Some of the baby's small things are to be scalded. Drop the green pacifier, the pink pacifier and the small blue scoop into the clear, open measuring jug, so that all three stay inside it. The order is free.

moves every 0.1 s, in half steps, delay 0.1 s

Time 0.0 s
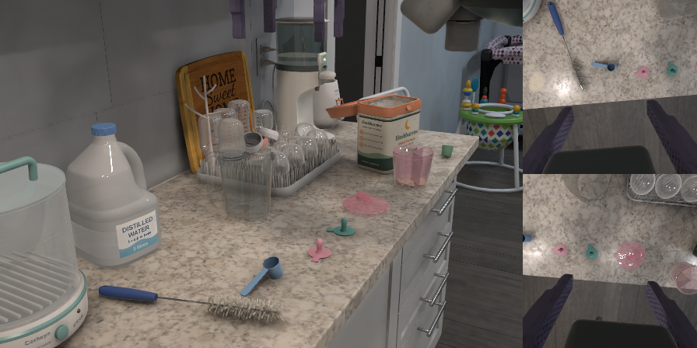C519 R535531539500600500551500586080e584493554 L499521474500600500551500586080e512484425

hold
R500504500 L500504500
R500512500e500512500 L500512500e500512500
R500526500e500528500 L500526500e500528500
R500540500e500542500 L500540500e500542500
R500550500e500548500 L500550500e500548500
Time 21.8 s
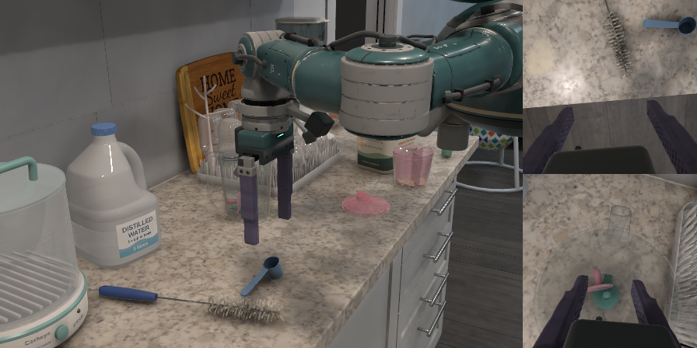C519 R488602547448582523534496594047e573543538 L503583428500600500551500586080e530525380

R531432478500498500500e524472547
R538418463500494500500
R543418447499486498500
R540432428499478498500
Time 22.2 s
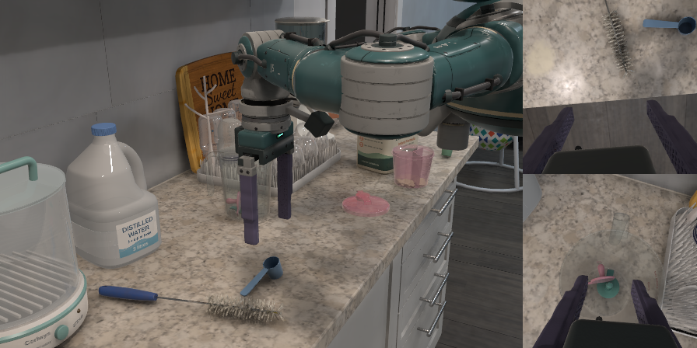C519 R492592544447582522533496594047e577539546 L503583428500600500551500586080e530525380

R530458415499468498500
R521484409499462498500
R514500409497460500500
R512514413497460500500
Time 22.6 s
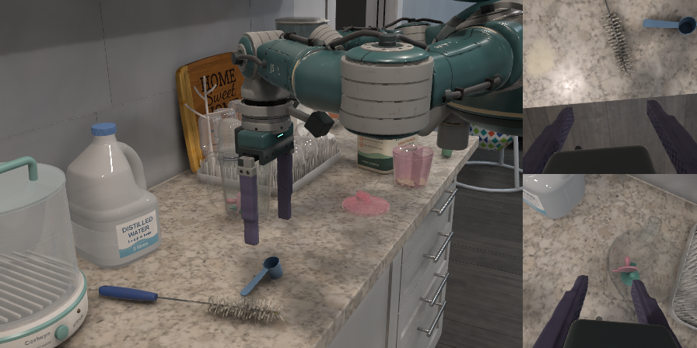C519 R499581527444582511514496599047e580536550 L503583428500600500551500586080e530525380

R510522417497460500500
R511530419497458500500
R512534423497458500500e495512489
R512540428497460500500
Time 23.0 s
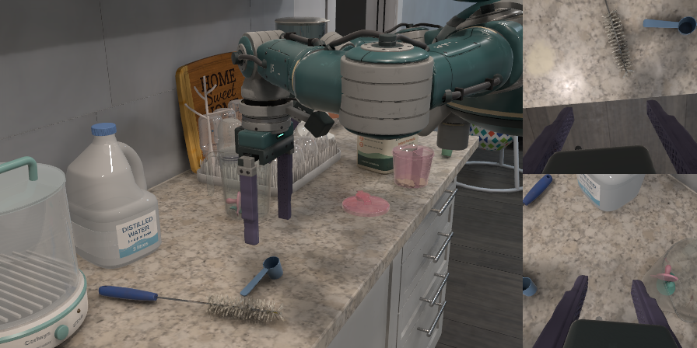C519 R501584511444582495487497599047e579539548 L503583428500600500551500586080e530525380

R511544429497460500500
R511550429497460500500
R511552433500460500500
R513554435498460501500
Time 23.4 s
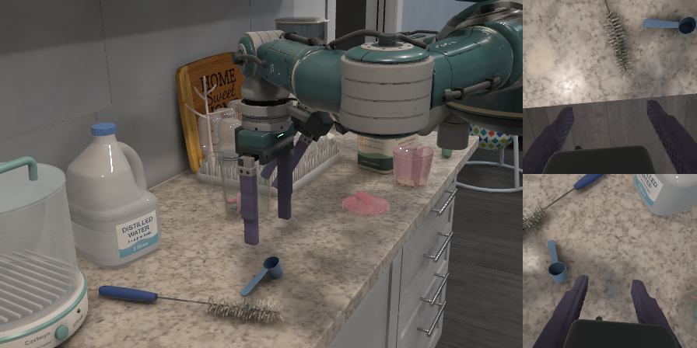C519 R503593496448582478460499592047e578542544 L503583428500600500551500586080e530525380

R513558435498460501500
R511564436497462500500
R508568438499464498500
R501572446499472498500
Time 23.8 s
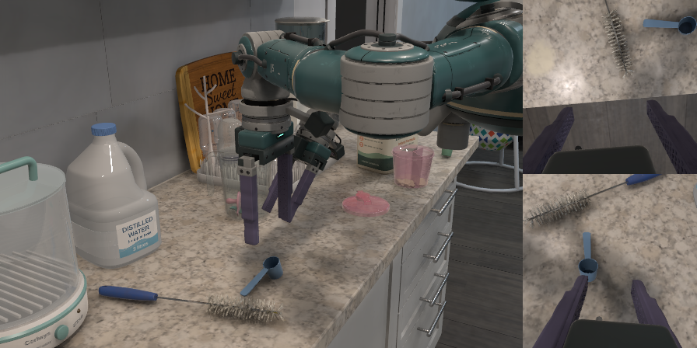C519 R505605483455582464437499577047e576548538 L503583428500600500551500586080e530525380

R494570457498482501500
R489564471
R486554480501496502500
R488540486
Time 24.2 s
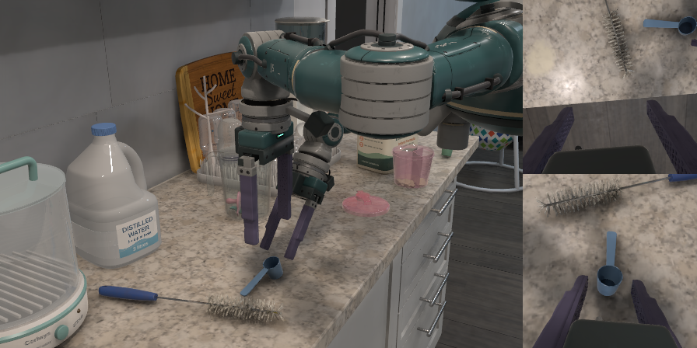C519 R505619474461582457426500568047e574554527 L503583428500600500551500586080e530525380

R491528491
R496518498
R497506500
hold
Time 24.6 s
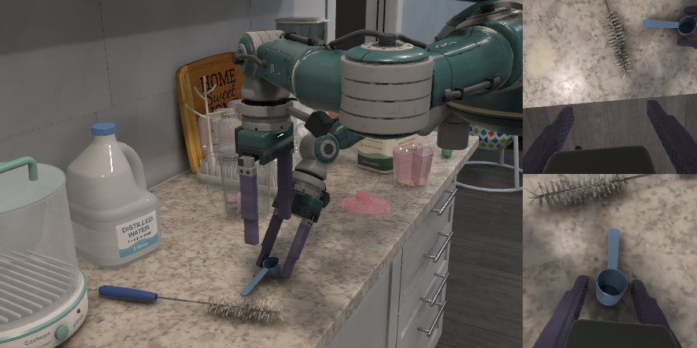C519 R503625472462582458426500567047e573556520 L503583428500600500551500586080e530525380

hold
R500500500
R500500500500500500478
hold
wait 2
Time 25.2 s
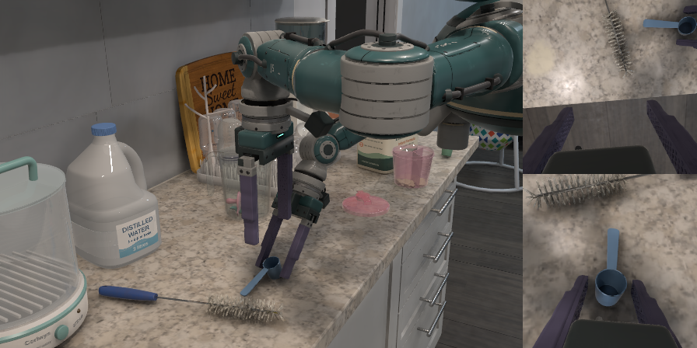C519 R503625472461582458426500567047e573556519 L503583428500600500551500586080e530525380

hold
hold
hold
hold
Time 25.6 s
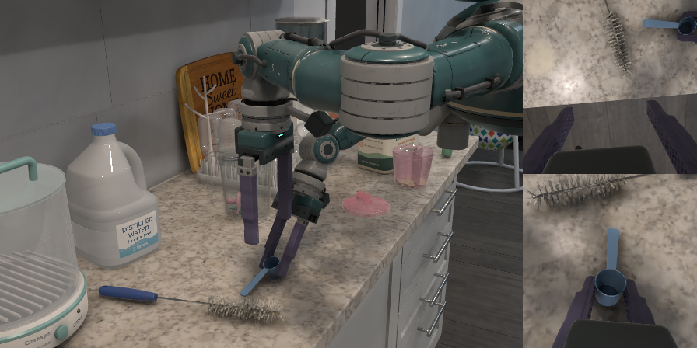C519 R503625472461582458426500567029e573556519 L503583428500600500551500586080e530525380

R500500500500500500494
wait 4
R501484504504498499500
R500464510512494499500
R499438526520488501500
R497422541527482500500e479440539
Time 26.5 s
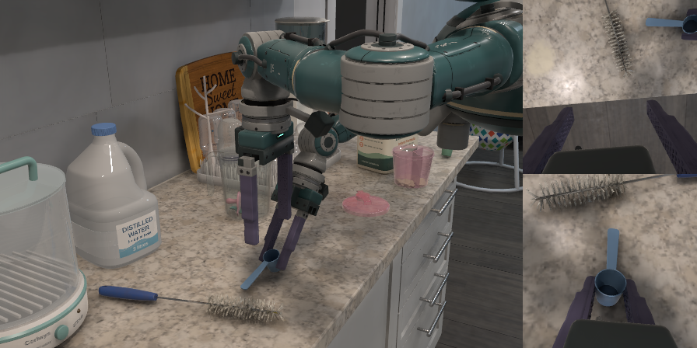C519 R503622473462583460425498566029e572554521 L503583428500600500551500586080e530525380

R498408556533480501500
R496402564537478501500
R497402568536478499500
R496402574536478499500
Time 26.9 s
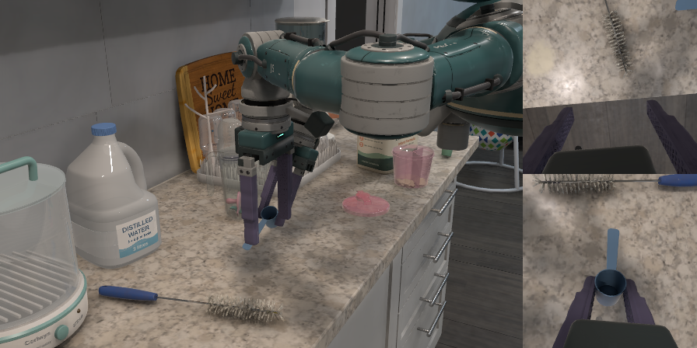C519 R502602484466591476416482552029e569542529 L503583428500600500551500586080e530525380

R496406577536478499500
R495410579537478501500
R493420583537478501500
R492428592537478501500
